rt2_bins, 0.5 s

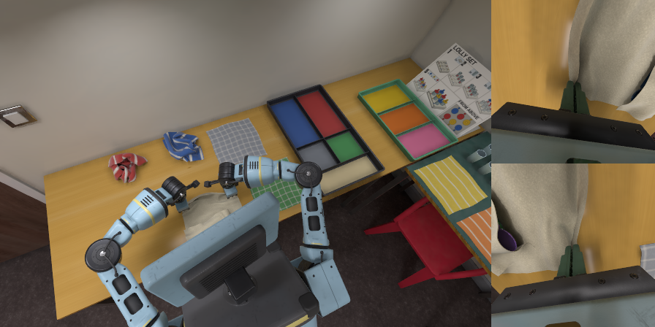R 539 -115 833, 0 1 -100, 100 0 0, 2. L 560 91 833, 1 0 -100, -100 0 -1, 2. Base. Camera 133 23 1943, 41 -22 -89, -40 -91 4

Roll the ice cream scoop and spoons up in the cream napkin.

0 127 127 144 127 128 127 251 125 128 147 128 130 130 248 128 128 128
